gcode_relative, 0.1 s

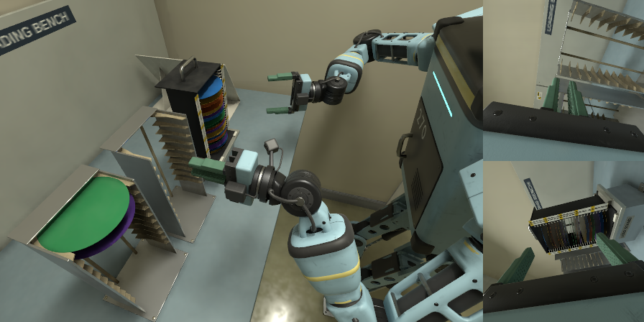R 505 -141 260, 93 37 0, 0 -1 -100, 110. L 561 271 336, 100 -1 0, 0 0 -100, 16. Base. Camera 361 543 694, 24 -64 -73, -95 -31 -4

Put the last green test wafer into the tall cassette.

T2 G91 G1 X0.9 Y23.0 Z1.1
